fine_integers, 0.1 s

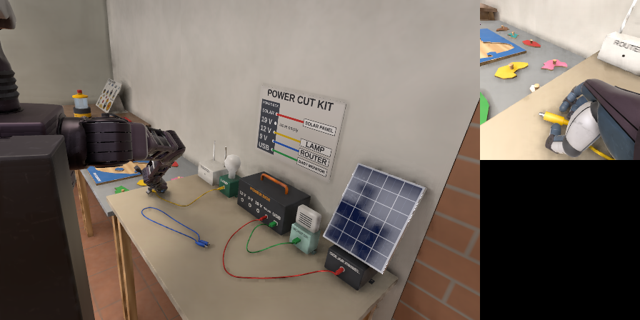R 641 -272 4, 38 34 -86, 63 -78 -3, 11, tips 14 23 91, 15 56 92, 6 36 62, -8 34 55, -18 33 50. Base. Camera -529 -227 639, 86 -34 -37, -34 -94 8
64104,-27184,354,-26912,-9345,-7261,1114,1425,2256,9054,1464,5633,9163,552,3627,6209,-849,3385,5518,-1827,3269,5028,0,0,0

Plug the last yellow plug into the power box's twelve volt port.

64132,-27060,-209,-26938,-9332,-7286,1122,1437,2264,9076,1466,5638,9160,553,3679,6158,-856,3458,5448,-1813,3271,5035,-19,-5,0
